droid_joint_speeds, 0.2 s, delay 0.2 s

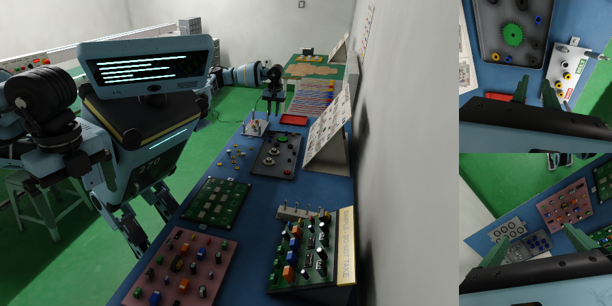R joints 29 123 32 104 130 -105 30, 379 -395 344, 0 0 -100, 0 100 0, 110. L joints 117 120 -77 104 -85 98 -93, 222 665 114, 0 -1 -100, -97 -22 0, 28. Torso joints 329. Base. Camera 843 -562 682, -51 69 -51, 81 58 -2

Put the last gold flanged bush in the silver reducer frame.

[0.01, -0.01, 0.00, 0.01, 0.00, 0.00, 0.00, 0.00, -0.09, -0.61, 0.04, -0.55, -0.13, -0.05, -0.21, 0.74, 0.002, 0.000, 0.000, 0.00]
